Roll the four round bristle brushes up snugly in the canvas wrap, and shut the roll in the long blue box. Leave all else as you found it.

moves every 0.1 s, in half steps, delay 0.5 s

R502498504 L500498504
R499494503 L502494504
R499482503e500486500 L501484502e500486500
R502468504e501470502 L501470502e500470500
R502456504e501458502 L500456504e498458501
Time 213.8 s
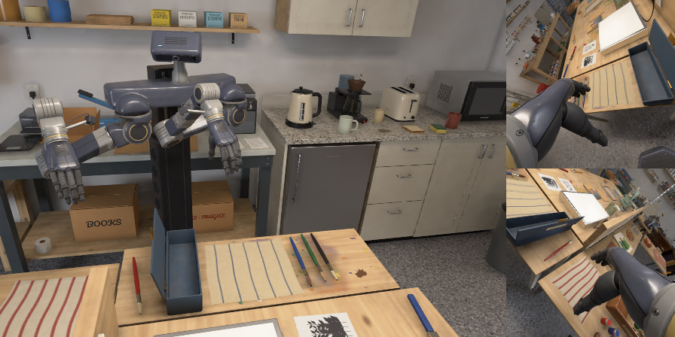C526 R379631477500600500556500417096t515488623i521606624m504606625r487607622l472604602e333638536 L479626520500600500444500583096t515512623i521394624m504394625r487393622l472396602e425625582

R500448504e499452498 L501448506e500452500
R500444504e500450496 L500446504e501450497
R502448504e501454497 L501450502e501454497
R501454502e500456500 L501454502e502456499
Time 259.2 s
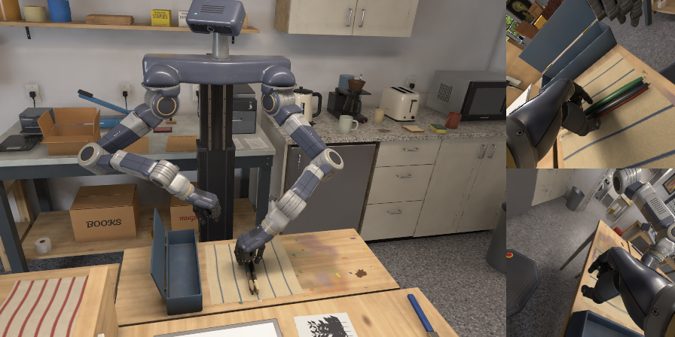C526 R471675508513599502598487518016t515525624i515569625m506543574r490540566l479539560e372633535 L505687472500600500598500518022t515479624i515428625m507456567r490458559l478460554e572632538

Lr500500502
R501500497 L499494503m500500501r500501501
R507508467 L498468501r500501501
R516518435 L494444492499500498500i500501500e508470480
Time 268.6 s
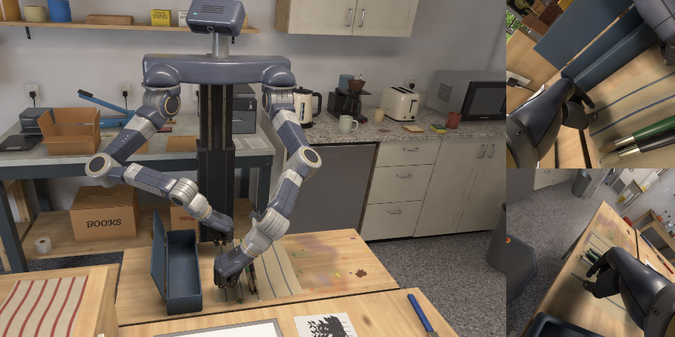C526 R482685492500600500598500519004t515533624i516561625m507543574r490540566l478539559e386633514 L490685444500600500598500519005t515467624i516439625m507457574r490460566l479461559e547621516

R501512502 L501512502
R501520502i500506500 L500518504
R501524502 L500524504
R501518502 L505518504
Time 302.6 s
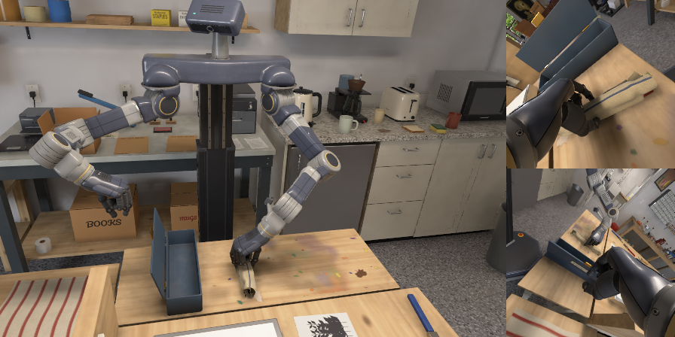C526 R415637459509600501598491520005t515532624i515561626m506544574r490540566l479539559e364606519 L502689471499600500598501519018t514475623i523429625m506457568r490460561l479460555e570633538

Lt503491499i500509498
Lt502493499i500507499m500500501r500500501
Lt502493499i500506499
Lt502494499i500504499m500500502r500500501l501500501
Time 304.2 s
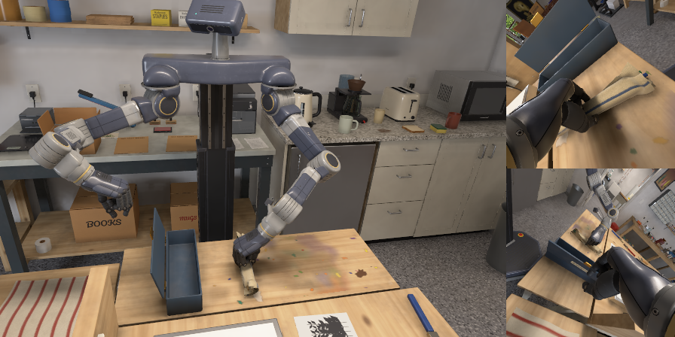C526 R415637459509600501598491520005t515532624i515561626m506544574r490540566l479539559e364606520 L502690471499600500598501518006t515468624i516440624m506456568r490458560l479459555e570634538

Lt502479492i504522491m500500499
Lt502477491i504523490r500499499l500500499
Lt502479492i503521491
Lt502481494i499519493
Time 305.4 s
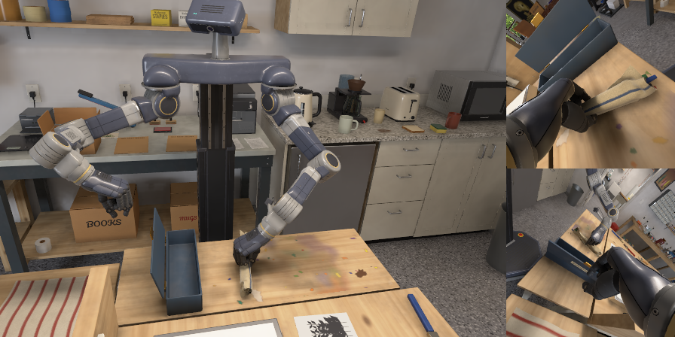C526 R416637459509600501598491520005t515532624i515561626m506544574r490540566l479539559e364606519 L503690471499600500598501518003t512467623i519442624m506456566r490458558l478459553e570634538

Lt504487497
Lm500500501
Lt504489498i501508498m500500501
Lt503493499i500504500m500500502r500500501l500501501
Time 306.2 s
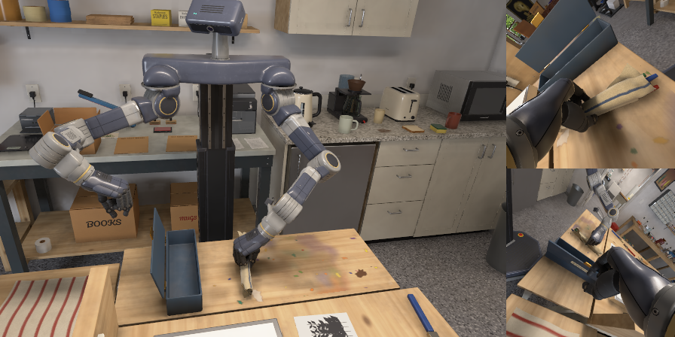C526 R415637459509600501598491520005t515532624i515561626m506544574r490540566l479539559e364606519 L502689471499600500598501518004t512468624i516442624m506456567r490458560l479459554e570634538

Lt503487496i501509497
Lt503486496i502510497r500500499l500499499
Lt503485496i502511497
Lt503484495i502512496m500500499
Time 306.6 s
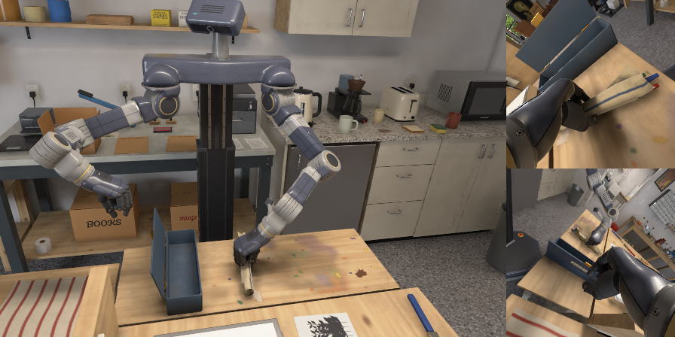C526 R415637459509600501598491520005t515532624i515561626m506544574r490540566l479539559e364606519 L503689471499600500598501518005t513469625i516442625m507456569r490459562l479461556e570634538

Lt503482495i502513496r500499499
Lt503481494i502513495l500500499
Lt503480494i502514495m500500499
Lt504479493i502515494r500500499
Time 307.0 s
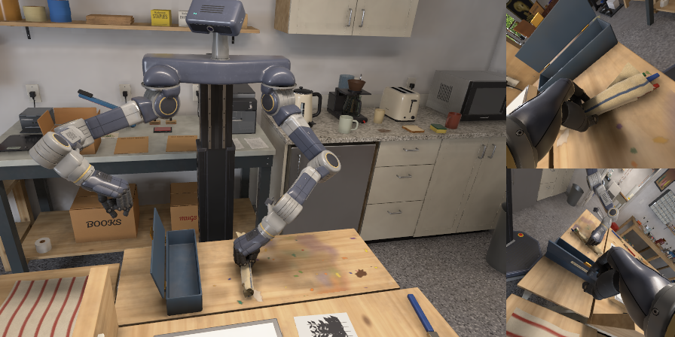C526 R415637459509600501598491520005t515532624i515561626m506544574r490540566l479539559e364606519 L503689471499600500598501518005t513469624i516442624m507456569r490459562l479461556e570634538

Lt504478493i502516494m500500499
Lt505477492i503517493
Lt505476492i503518493m500500499r499500499l500500499
Lt505475491i503518492
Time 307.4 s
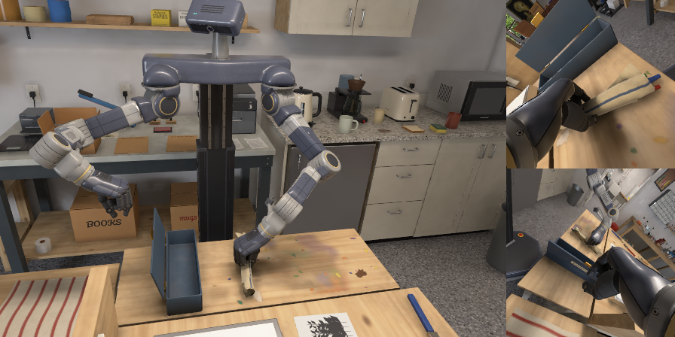C526 R415637459509600501598491520005t515532624i515561626m506544574r490540566l479539559e364606519 L503689471499600500598501518005t513469625i517443624m507456568r490459561l479460555e570634538

Lt505474491i503519492m500500499l500499499
Lt505473490i504520491m500500499r500499499
Lt506472490i504521491
Lm500500499r500499499
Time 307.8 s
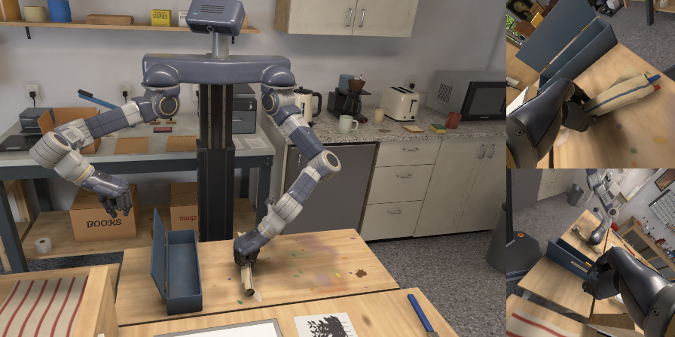C526 R415637459509600501598491520005t515532624i515561626m506544574r490540566l479539559e364606519 L503689471499600500598501518004t512469624i516444624m507456567r490459560l479460554e570634538

Li504520491l501500499
hold
Li504521490
Lt506471489i504522490m500500499
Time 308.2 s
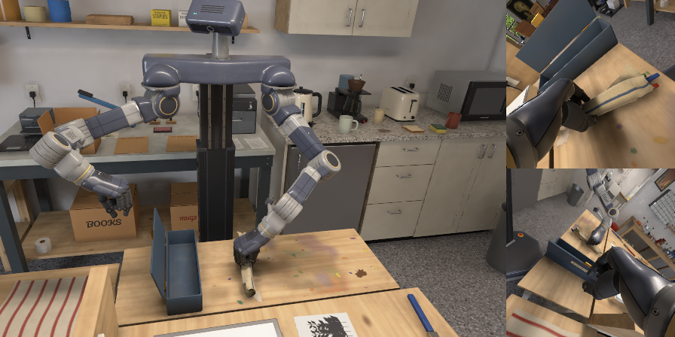C526 R416637459509600501598491520005t515532624i515561626m506544574r490540566l479539559e364606519 L502689471499600500598501518004t512469625i516444624m507456567r490459559l478459553e570634538

Li504522490r500500499
Li504523489
Lt508470488i504524489
Lt508469488i504525488
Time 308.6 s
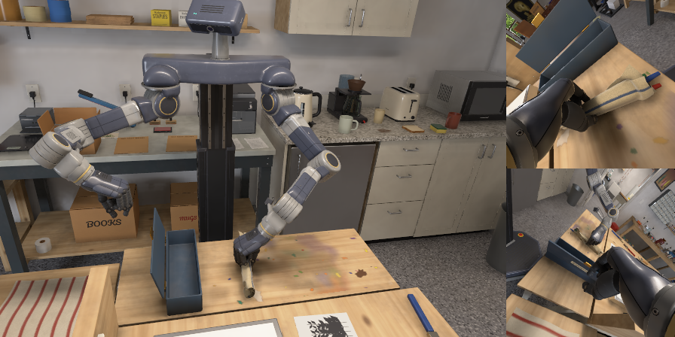C526 R415637459509600501598491520005t515532624i515561626m506544574r490540566l479539559e364606519 L502689471499600500598501518004t511468624i516444624m507456566r490458558l479459553e570634538

Lt509468486i505526487m500500499
Lt509467486
Lt509466485i505528486r500499499l500499499
Lt510466485i506528485m500499499
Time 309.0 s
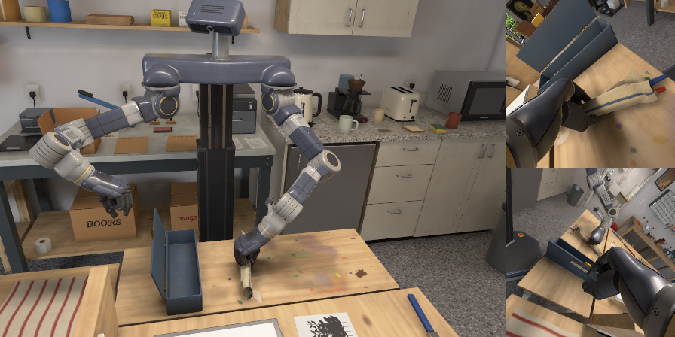C526 R416637459509600501598491520005t515532624i515561626m506544574r490540566l479539559e364606519 L503689471499600500598501519003t510468624i517444624m507456565r490458558l479459552e570634538

Lt510465485
Lt510464484i505529484r500500499
hold
hold
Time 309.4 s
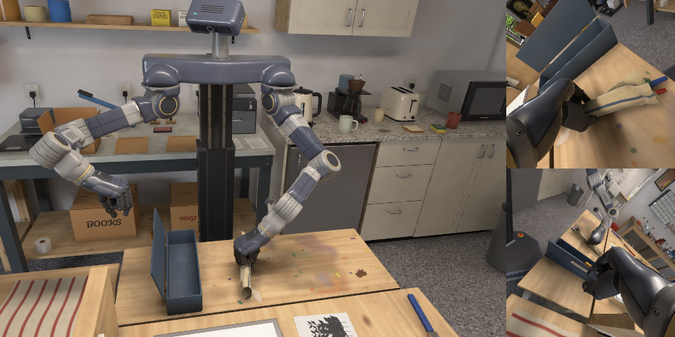C526 R416637459509600501598491520005t515532624i515561626m506544574r490540566l479539559e364606519 L503689471499600500598501518003t509468624i516444624m507456564r490458558l479459552e570634538

hold
hold
Lt512464484
hold
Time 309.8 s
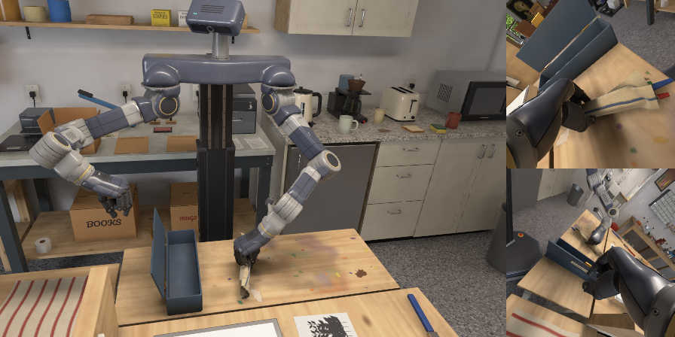C526 R415637459509600501598491520005t515532624i515561626m506544574r490540566l479539559e364606519 L503689471499600500598501519003t508468624i517446624m507455563r490457557l478458551e570634538

Lm500500499
Li505529484
hold
hold
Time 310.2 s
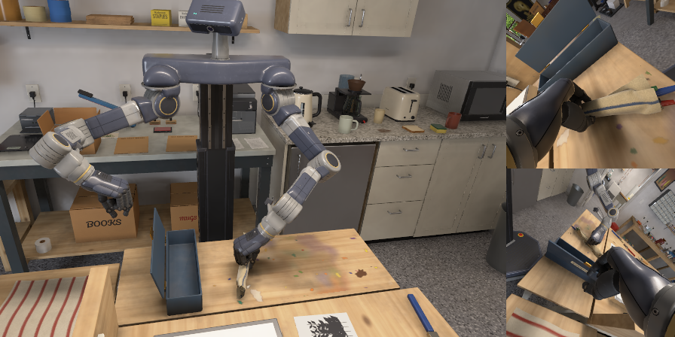C526 R415637459509600501598491520005t515532624i515561626m506544574r490540566l479539559e364606519 L502689471499600500598501518002t507467623i517446624m507455563r490457556l478458551e570634538

hold
hold
hold
hold
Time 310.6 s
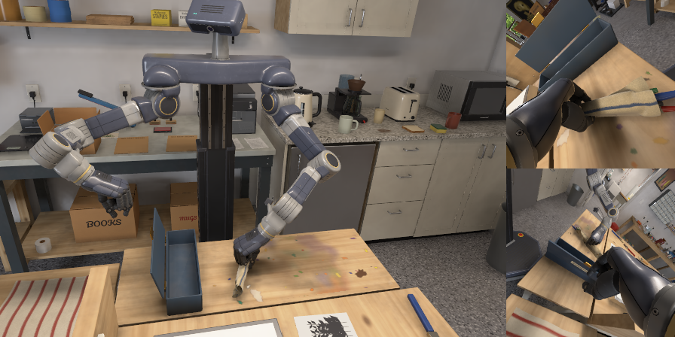C526 R415637459509600501598491520005t515532624i515561626m506544574r490540566l479539559e364606519 L502689471499600500598501519001t506466623i517445624m507455563r490457556l478458551e570634538

hold
hold
hold
hold
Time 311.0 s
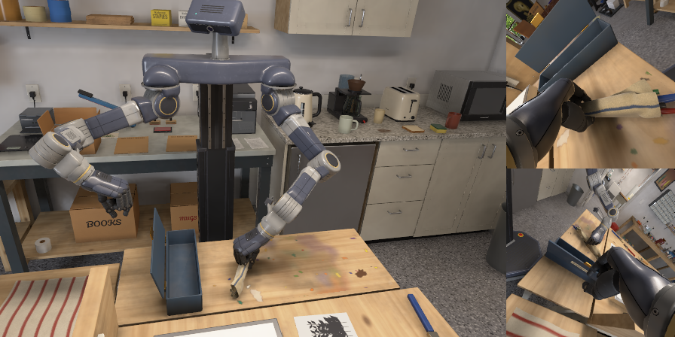C526 R415637459509600501598491520005t515532624i515561626m506544574r490540566l479539559e364606519 L502689471499600500598501518001t506466623i517446624m507455562r490457556l478458551e570634538

hold
hold
hold
hold
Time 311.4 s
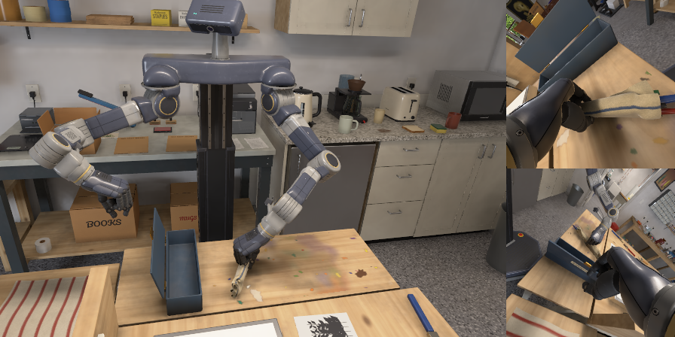C526 R415637459509600501598491520005t515532624i515561626m506544574r490540566l479539559e364606519 L502689471499600500598501518001t505466623i517446624m507455562r490457556l478458551e570634538

hold
hold
hold
hold
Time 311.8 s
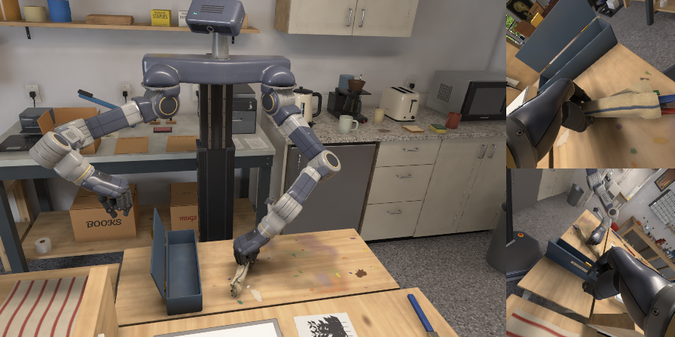C526 R415637459509600501598491520005t515532624i515561626m506544574r490540566l479539559e364606519 L502689471499600500598501518001t505466623i517446624m507455562r490457556l478458551e570634538

hold
hold
hold
hold
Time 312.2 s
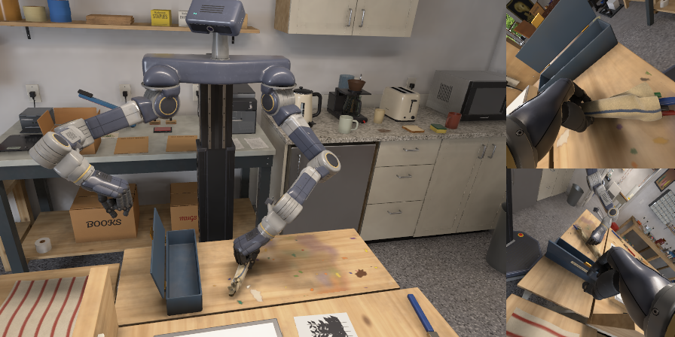C526 R415637459509600501598491520005t515532624i515561626m506544574r490540566l479539559e364606519 L502689471499600500598501518001t504466623i517446624m507455562r490457556l478458551e570634538

hold
hold
hold
hold
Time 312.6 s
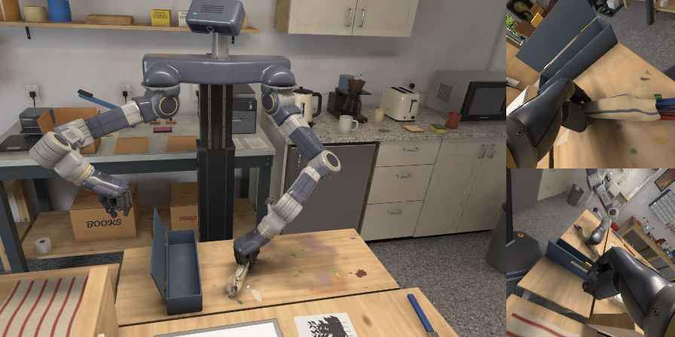C526 R416637459509600501598491520005t515532624i515561626m506544574r490540566l479539559e364606519 L502689471499600499598501518000t503466623i518447623m507455562r490457556l478458551e570634538

hold
hold
hold
hold
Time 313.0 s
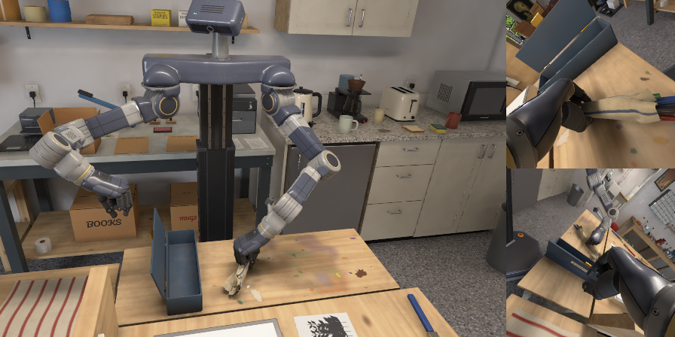C526 R415637459509600501598491520005t515532624i515561626m506544574r490540566l479539559e364606519 L502689471499600500598501518000t503466622i518447623m507455562r490457556l478458551e570634538

hold
hold
hold
hold
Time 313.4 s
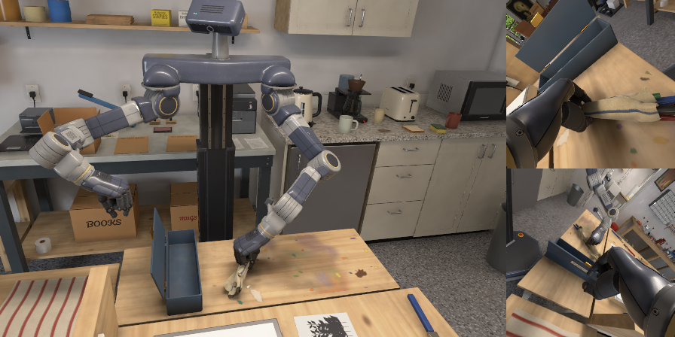C526 R415637459509600501598491520005t515532624i515561626m506544574r490540566l479539559e364606519 L503690471499600500598501518000t503466622i518448623m507455562r490457556l478458551e570634538

hold
Lt516465485
hold
hold
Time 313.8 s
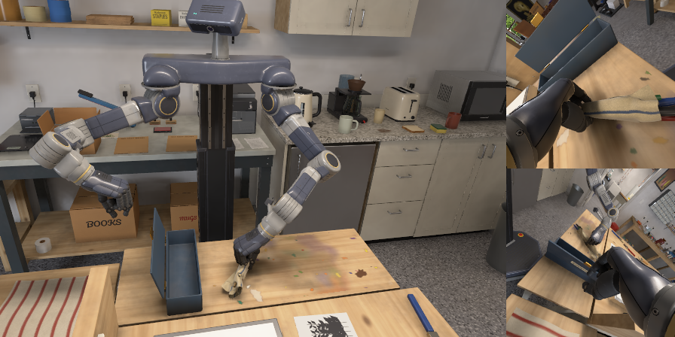C526 R415637459509600501598491520005t515532624i515561626m506544574r490540566l479539559e364606519 L502690471499600500598501518000t503466622i518447623m507455562r490457556l478458551e570634538

L502500504t516466486
L502496504t515471490i503521489m500500502r500500501l500501501
Lt513491498i500501498m500503504r500502504
L501498502t512513502i498481502m499501509r500502508l501503505
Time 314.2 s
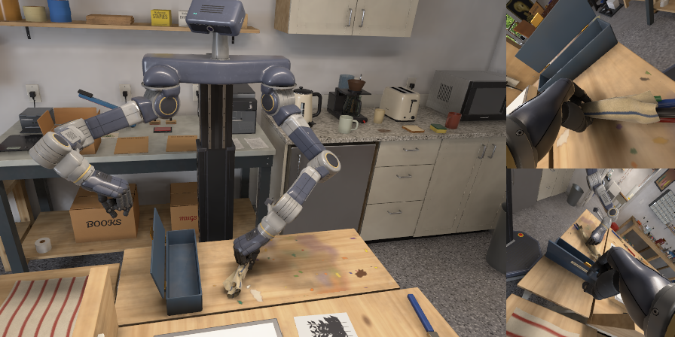C526 R415637459509600501598491520005t515532624i515561626m506544574r490540566l479539559e364606519 L502690471499600500598501518000t502466622i518448623m507455562r490457556l478458551e570634538

Lt511517502i497478502m499502509r500501505l501502507
Lt510517501i497478501m500500506r500500503
Lt504510500i499490500m500500504r500500502
Lt501502500i500498500m500499506r500500502l500500502
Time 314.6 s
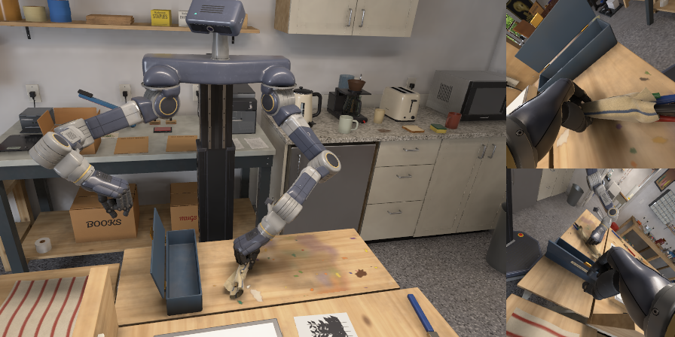C526 R415637459509600502598491520005t515532624i515561626m506544574r490540566l479539559e364606519 L503689471500600500598501518000t502466622i518447623m507455562r490457557l478458551e570634538

Lt499499500i500502500m500499506
L501498502t499499500i500501500m500498506r500501501
L502486504t499500500r500501501
L502470504t499502500i500498500
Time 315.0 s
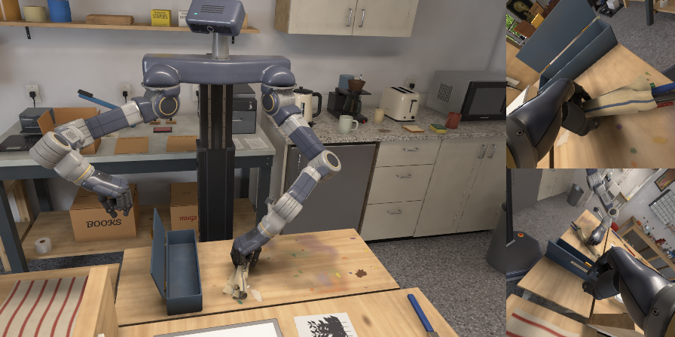C526 R415637459509600501598491520005t515532624i515561626m506544574r490540566l479539559e364606520 L502689471499600500598501518027t516482624i515423625m506457571r490459563l479461558e570634538

L501460502m499500500
L501456502t500503500i500498500m500501497
L501458502t500502500m500500498e511478490
L501462502m500501498
